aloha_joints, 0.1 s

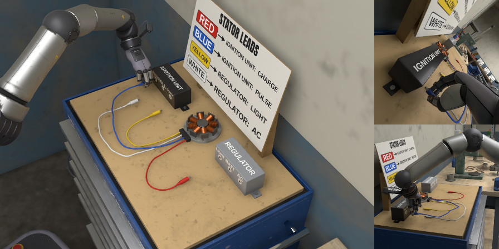R joints 125 -5 13 67 -40 -82 133, 554 -155 39, 0 1 -100, -28 -96 -1, 6, tips 13 32 103, 19 50 104, 6 50 104, -8 36 47. Torso joints 812. Base. Camera -227 -1091 1067, 51 49 -71, 69 -72 0
[2.176, -0.083, 0.228, 1.167, -0.694, -1.429, 2.330, 0.07, 0.013, 0.032, 0.103, 0.019, 0.050, 0.104, 0.006, 0.050, 0.104, -0.008, 0.036, 0.047, 0.812, 0.000, 0.000, 0.000]

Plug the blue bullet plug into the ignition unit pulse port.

[2.176, -0.082, 0.227, 1.169, -0.695, -1.425, 2.332, 0.00, 0.013, 0.050, 0.096, 0.018, 0.041, 0.101, 0.005, 0.040, 0.099, -0.008, 0.037, 0.047, 0.812, 0.000, 0.000, 0.000]
